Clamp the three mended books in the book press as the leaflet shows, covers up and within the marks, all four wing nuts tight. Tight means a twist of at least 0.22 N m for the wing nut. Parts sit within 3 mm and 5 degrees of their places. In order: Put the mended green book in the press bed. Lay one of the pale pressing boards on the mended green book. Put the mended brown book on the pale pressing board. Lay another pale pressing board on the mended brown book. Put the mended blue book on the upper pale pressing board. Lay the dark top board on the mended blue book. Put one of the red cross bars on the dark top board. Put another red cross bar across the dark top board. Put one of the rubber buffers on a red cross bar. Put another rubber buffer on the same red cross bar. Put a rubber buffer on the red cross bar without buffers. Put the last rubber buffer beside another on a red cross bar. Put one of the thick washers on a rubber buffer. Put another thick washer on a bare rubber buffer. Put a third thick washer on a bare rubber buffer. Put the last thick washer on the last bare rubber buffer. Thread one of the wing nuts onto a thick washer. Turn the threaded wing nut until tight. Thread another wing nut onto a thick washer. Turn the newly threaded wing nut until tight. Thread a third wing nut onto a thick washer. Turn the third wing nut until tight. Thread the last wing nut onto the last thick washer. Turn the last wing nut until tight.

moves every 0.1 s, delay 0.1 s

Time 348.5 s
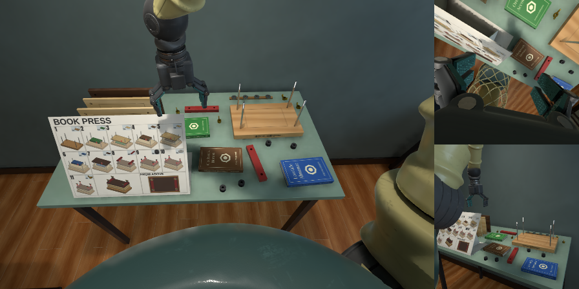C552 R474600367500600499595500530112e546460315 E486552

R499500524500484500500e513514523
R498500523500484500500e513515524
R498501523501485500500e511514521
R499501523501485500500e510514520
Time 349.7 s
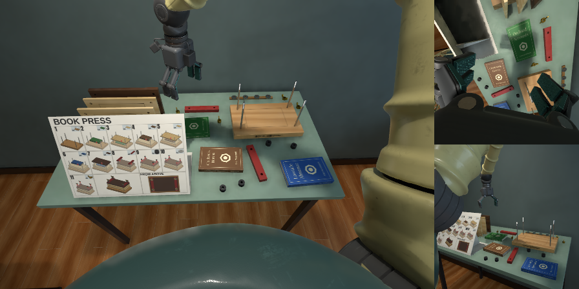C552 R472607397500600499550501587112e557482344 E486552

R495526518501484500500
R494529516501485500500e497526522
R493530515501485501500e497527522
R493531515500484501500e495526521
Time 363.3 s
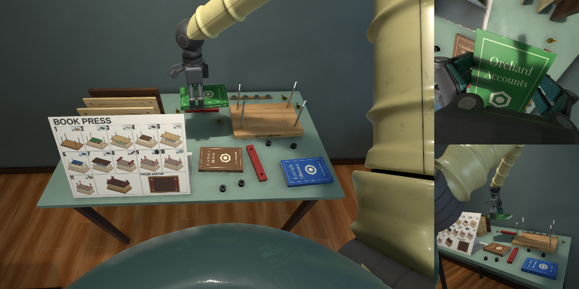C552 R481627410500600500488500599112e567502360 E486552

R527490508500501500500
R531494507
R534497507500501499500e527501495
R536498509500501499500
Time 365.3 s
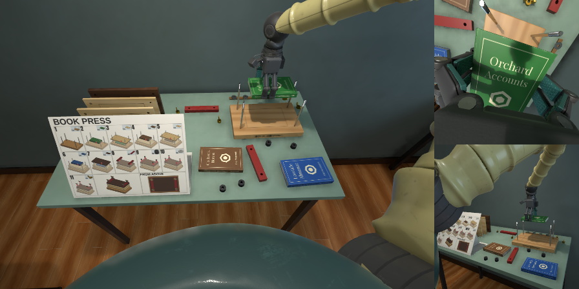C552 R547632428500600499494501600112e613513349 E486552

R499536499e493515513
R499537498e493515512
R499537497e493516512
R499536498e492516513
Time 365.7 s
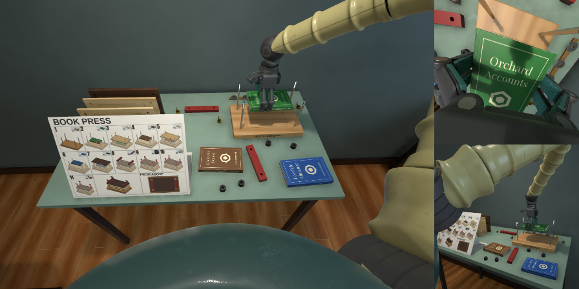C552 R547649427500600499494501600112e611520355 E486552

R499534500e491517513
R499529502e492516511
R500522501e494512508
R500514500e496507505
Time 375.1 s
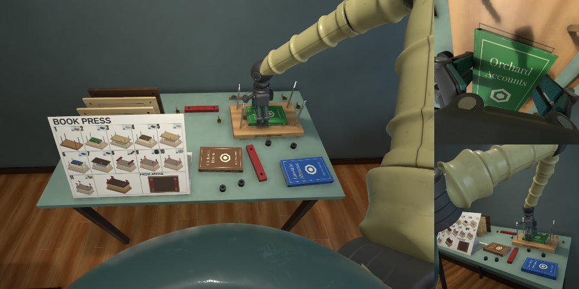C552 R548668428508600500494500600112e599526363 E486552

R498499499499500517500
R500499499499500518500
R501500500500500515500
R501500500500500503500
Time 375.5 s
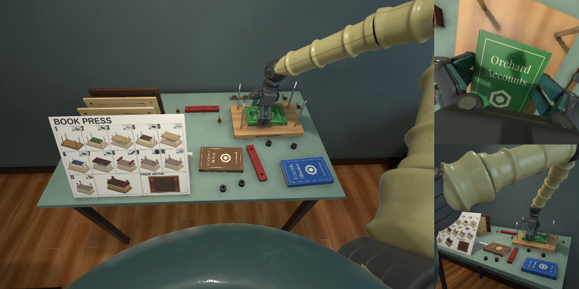C552 R548668428484599499494500600112e618536358 E486552

R499499500500500491500
R497497500501500486500
R497497498501500484500e461477513
R499498498501500483500e457479513
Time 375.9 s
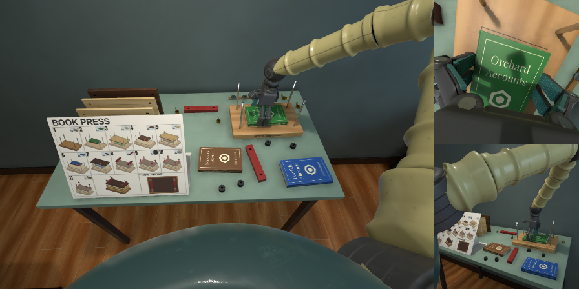C552 R547669427491600499493500600112e611532359 E486552

R502500499501500482500e453480513
R503501500501500482500e451483513
R500499501501500485500
R498498500500500496500
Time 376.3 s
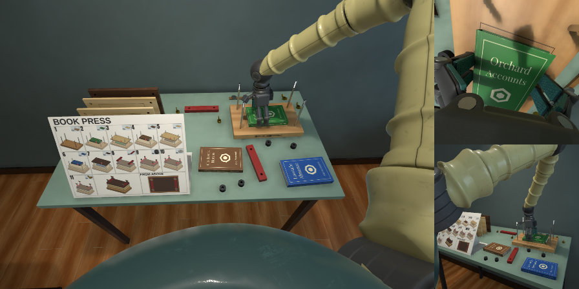C552 R548668427515599501494500600112e594524364 E486552

R499498499500500508500
R501499500499500515500
R500499500499500516500
R499499500500500510500
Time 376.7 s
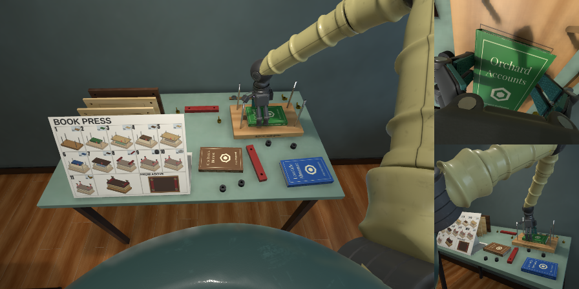C551 R548668428509600500494500600112e599526364 E486552

hold
hold
hold
hold
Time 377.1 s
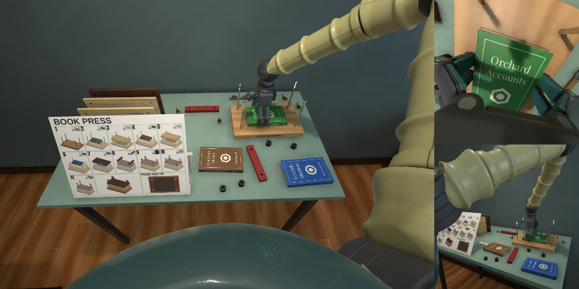C552 R548668428500600500494500600112e606528361 E486552

hold
hold
R499499500500500506500
R499499500499500512500
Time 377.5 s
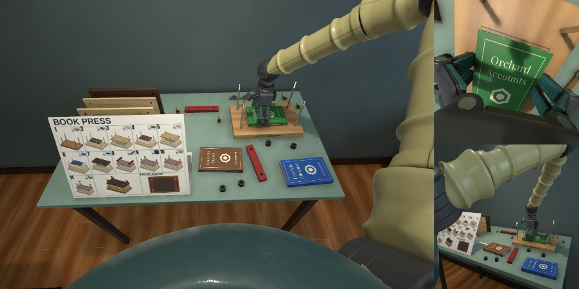C552 R548668427500600500494500600112e606528361 E486552

R501499499499500515500
R501499500499500514500
R500499500500500503500e512508496
R499499500501500492500e483489506
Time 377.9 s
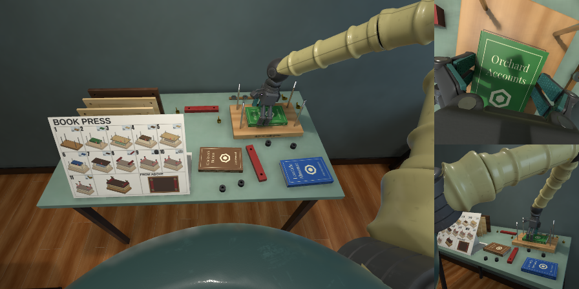C552 R547668428482598499493500600112e619536357 E486552

R498498500501500487500e466479512
R498498499501501485500e462478512
R499498499501500485500
R501499499501500485500
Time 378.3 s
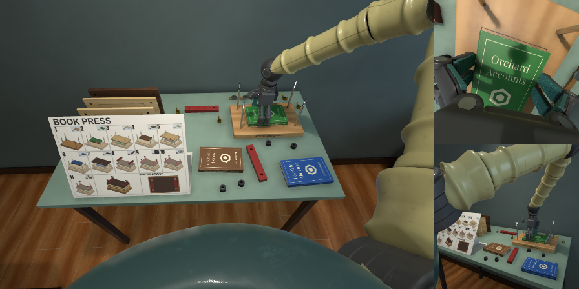C552 R548667428497600500494500600112e609529360 E486552

R501498500501500485500
R500498500500500486500
R499499499500500496500
R500500499499500508500
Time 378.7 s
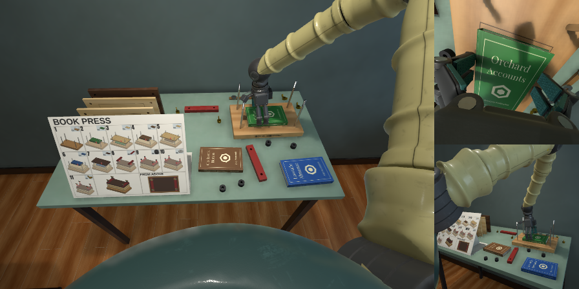C552 R548667428518598502494500600112e592522365 E486552

R502501499499500514500
R500500500499500514500
R498499500499500508500
hold
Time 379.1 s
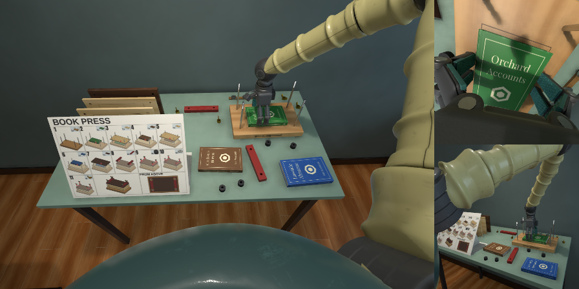C552 R547667427503600500494500600112e603526362 E486552

R499499499500500501500
hold
hold
hold
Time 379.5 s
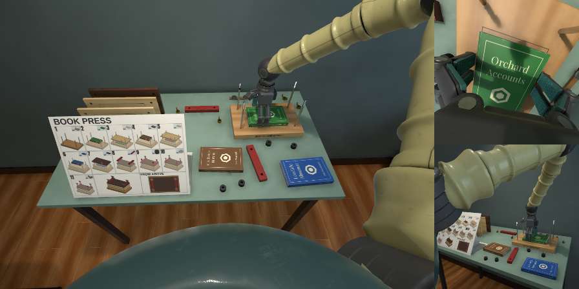C552 R548667427500600500494500600112e606527361 E486552

R499496500
R499494500500500500488
R499495500
hold
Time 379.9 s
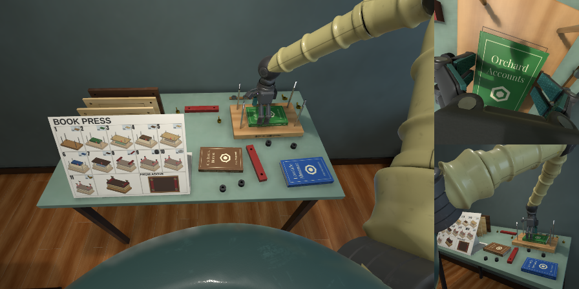C552 R548666428500600500494500600111e606527361 E486552

R500500500
R500501500e502503500
R500502500e502504501
R499503500
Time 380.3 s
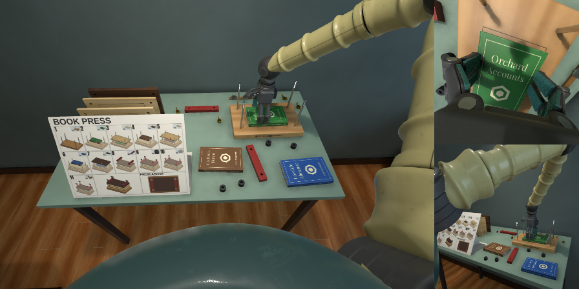C552 R548665428500600500494500600100e607527360 E486552

R498502500
R497502500
hold
R498502500
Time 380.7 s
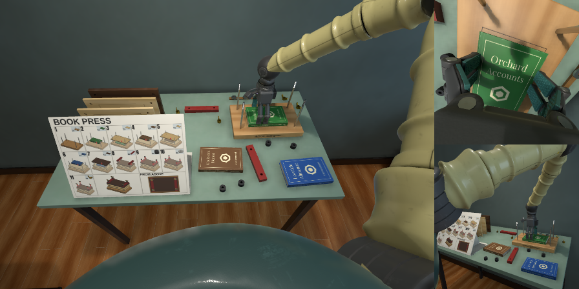C552 R547666428500600500494500600101e606528361 E486552

hold
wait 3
R498502500
R498501500
R499499499
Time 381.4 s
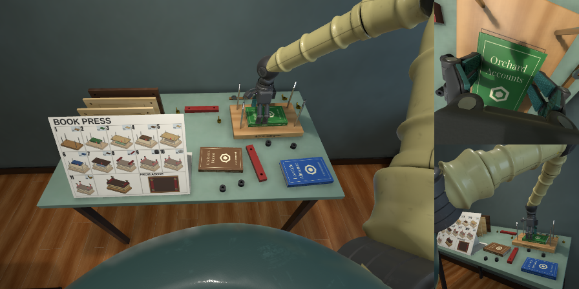C552 R547666428500600500494500600101e606528361 E486552

hold
hold
R500488501500500500496
R500476501500500500490
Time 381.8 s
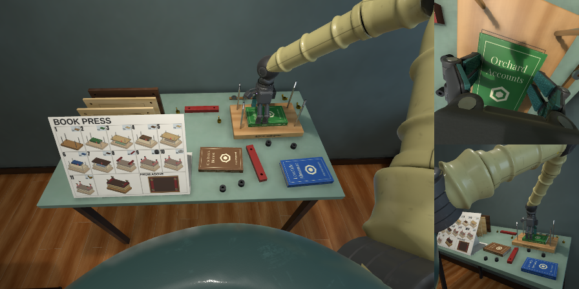C552 R547665428500600500494500600100e606527361 E486552

R501466500e509484488
R502462498500500500493e511483485
R501459499e510482485
R500457501500500499494e508482486
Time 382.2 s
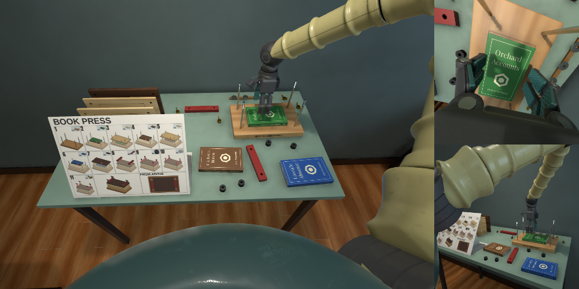C552 R548650428500600500494500600083e610520356 E486552

R498457501
R495459499500500500494
R491464497
R487470496499500500496
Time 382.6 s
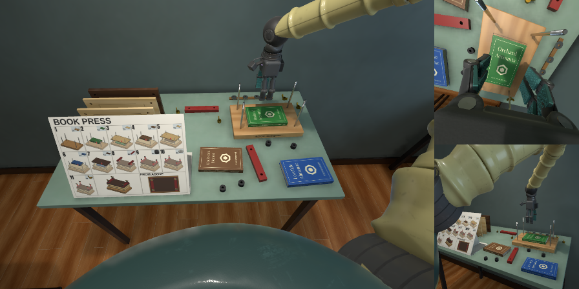C552 R547632428500600501494499600070e613512349 E486552

R479476496e491489498
R472481496500500500497e486490502
R465488494e479491506
R460494493500501500497e474492509
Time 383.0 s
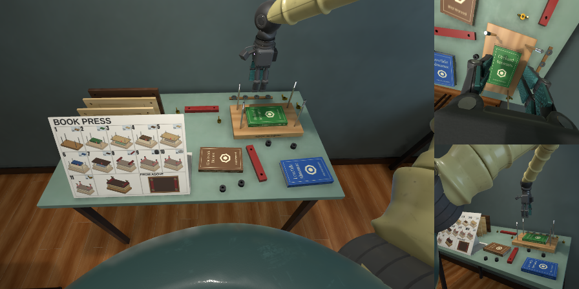C552 R536622426500600500494500600063e609507348 E486552

R459498492e472494510
R458498492500500500496e471494509
R457497493500500500500e469495509
R455496494500501500497e468495510
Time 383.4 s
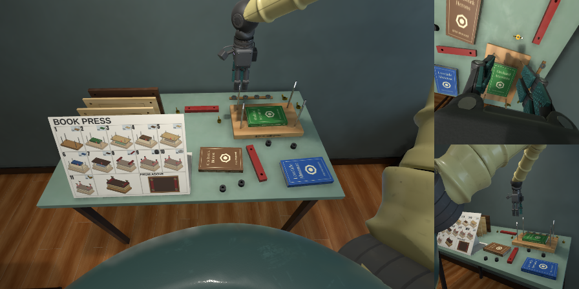C552 R518621423500600500495500600056e597503352 E486552

R457497494e469496509
R458498493500500501496e470496507
R457498491e469497506
R456497490500501500497e468497506
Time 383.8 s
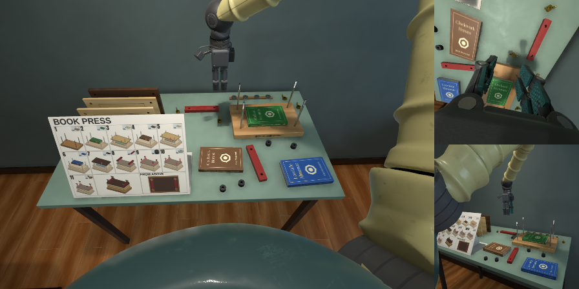C552 R499620420500600500496500600048e582501355 E486552

R456498492e468499506
R457498493500500500497e468500506
R457498493
R456498493500501501496
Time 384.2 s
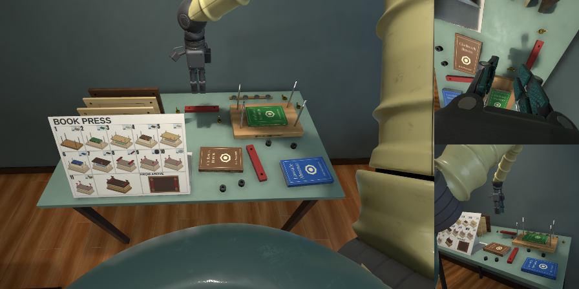C552 R480619416501600500496500600042e568500358 E486552

R455497492
R456497491e467502503
R457498492e468504503
R457499492e466505502
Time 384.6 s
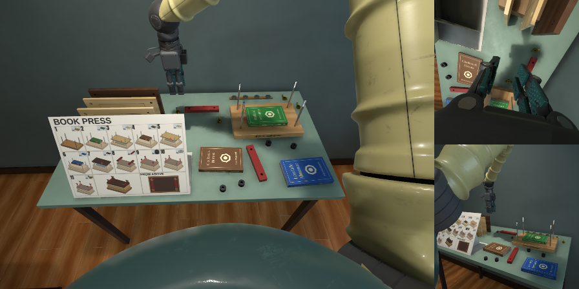C552 R460618413500600500497500600038e552500359 E486552

R457500492e466505501
R456501492501500500503e465506500
R457502491e466507500
R458502490
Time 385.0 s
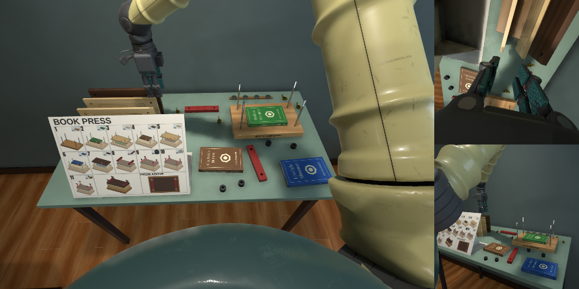C552 R441618409501600500497500600041e536502360 E486552

R458502492500500501495
R457502493
R458502493
R458503493e467515498
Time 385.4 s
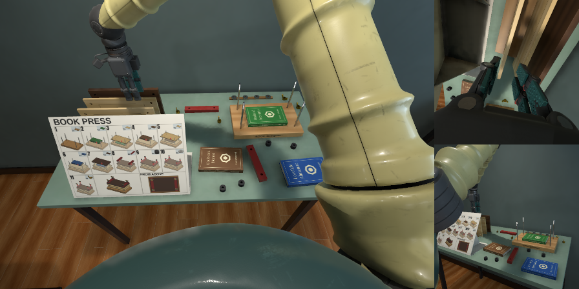C552 R422619406500600500497500600036e521507359 E486552

R457503495
R458505496
R470513497
R484522498
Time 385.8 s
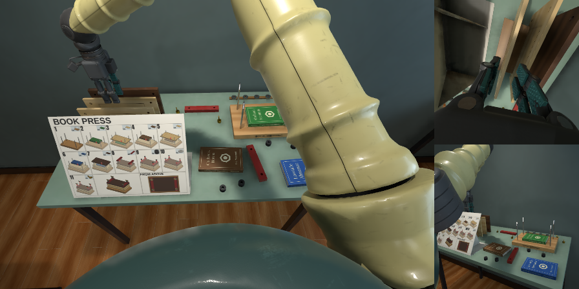C552 R404621404500600500497500600036e505513357 E486552

R495521500
R500516500
R501508499
hold
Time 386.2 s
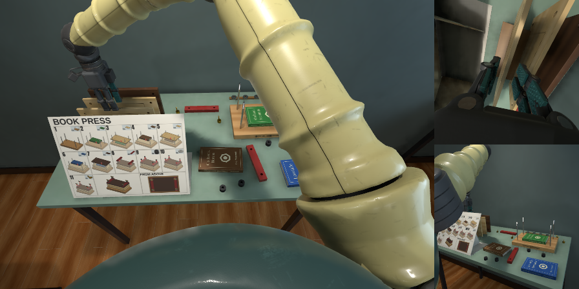C552 R402629403500600500497500600036e500519358 E486552

hold
R501500500
hold
hold
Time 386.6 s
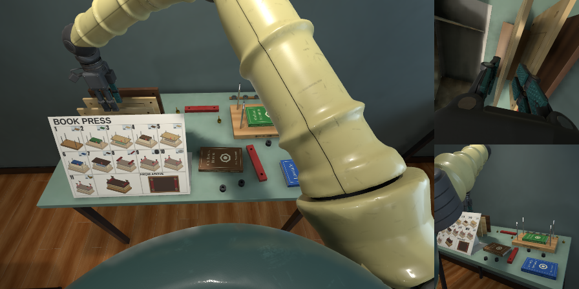C552 R402629403500600500497500600036e500519358 E486552

hold
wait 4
R501505500
R501510501
R500513501e499510505
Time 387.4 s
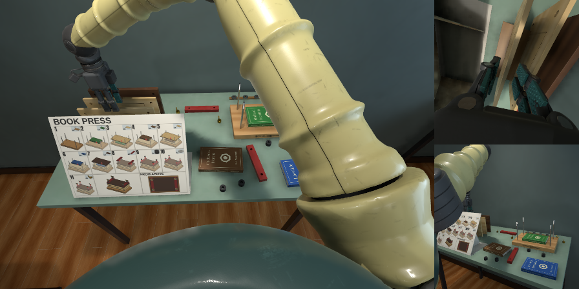C552 R402630403500600500497500600036e500519358 E486552

R500513501
R500513500500501500500
R499511500
R499507500
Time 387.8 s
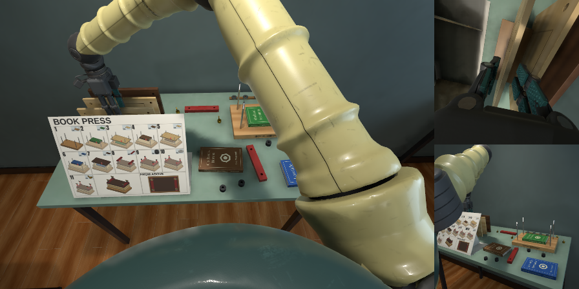C552 R402636404500600500498500600036e500523360 E486552

hold
hold
R500499500500500500464
hold
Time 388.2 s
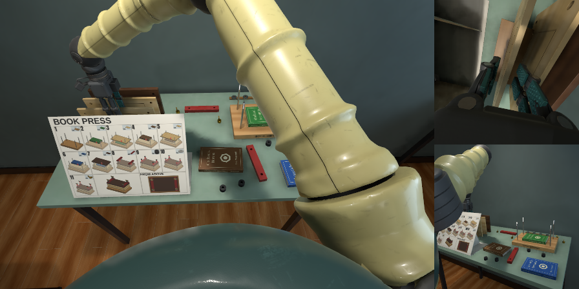C552 R402638404500600500498500600036e499524360 E486552

R500500499
hold
hold
hold
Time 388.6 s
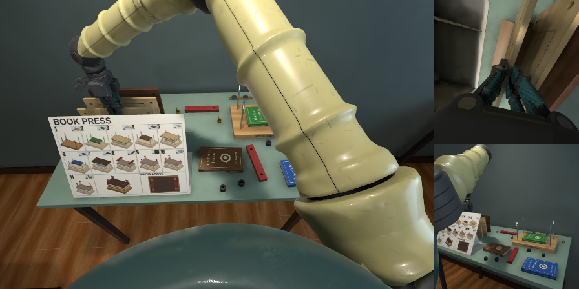C552 R402638404500600500498500600009e499524360 E486552

hold
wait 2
Re493494494
Re488490489
R500498500e489489489
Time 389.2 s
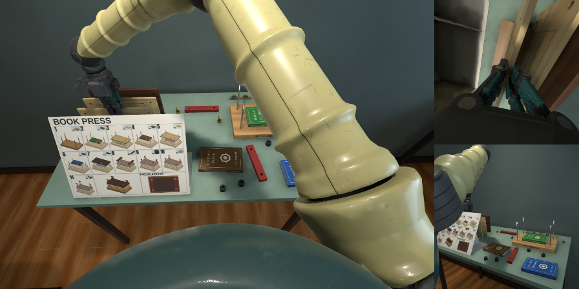C552 R402638404500600500498500600009e498523359 E486552

R499490500e494489492
R500480500e501487494
R501468499
R501460498
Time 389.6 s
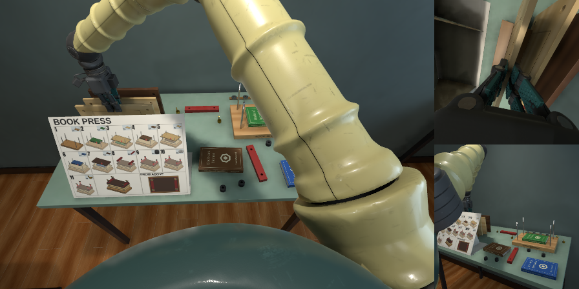C552 R402632404500600500498500600009e496518355 E486552

R504457499
R508460500
R512462502
R515463502
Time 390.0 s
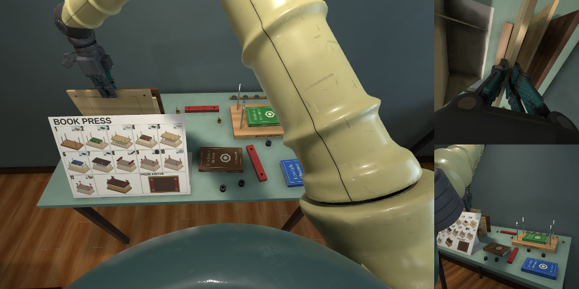C552 R405615403500600500498500600009e500508352 E486552

R518463502
R519464501e523481497
R520466502500500501500e525482497
R523469503501499501500e526481495
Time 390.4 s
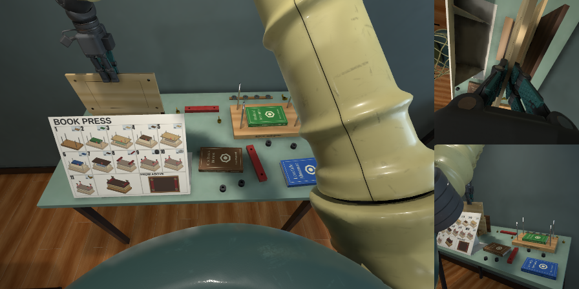C552 R412599404500600500498500600009e509499349 E486552

R526474504502499502500
R530477505503499503500
R534482506504499504500
R538484508504499505500
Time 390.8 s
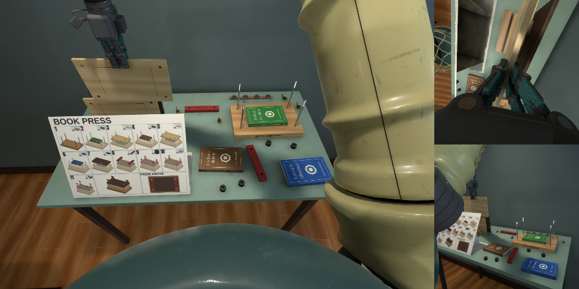C552 R425588407496600504496495600009e522490347 E486552

R539486507504498505500
R539487506505498506500
R538487506505499506500
R537488508505498505500e545491494
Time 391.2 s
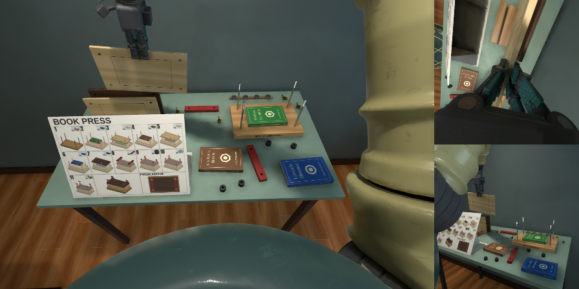C552 R442583410486598512495487599009e542482344 E486552

R537490509506498505500e545494494
R537491509507498506500
R537493508508498506500
R538494507508498506500
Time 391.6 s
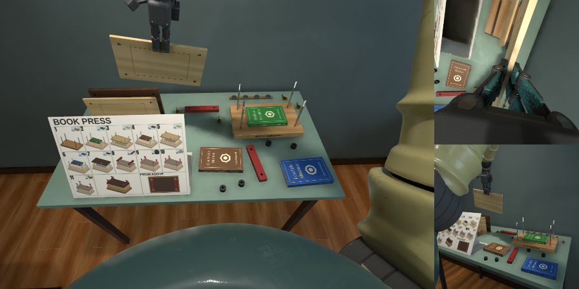C552 R458579414477595521493477597009e562479340 E486552

R539496506509498507500
R541496507510498507500
R541496506510498507500e544500484
R539497505510498506500e542502484
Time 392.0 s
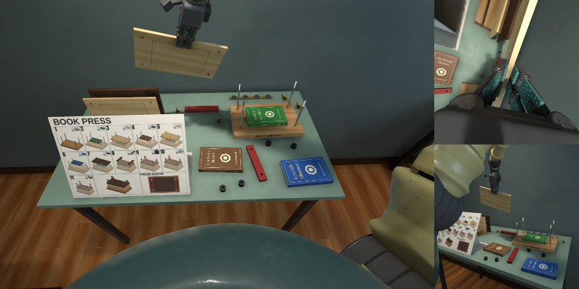C552 R476578417466588534493462592009e581477333 E486552

R537499506510498506500e536501483
R537500506511497505500
R537503506512497505500
R537506506512498504500
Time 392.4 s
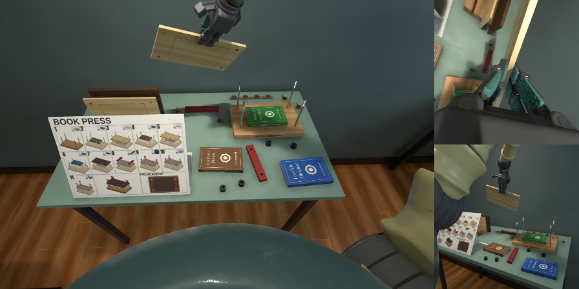C552 R493578420456578546494447584009e598477326 E486552

R535507504511499503500
R531506502511499502500
R529507500511499502500e433460474
R527506499511500501500e430469482
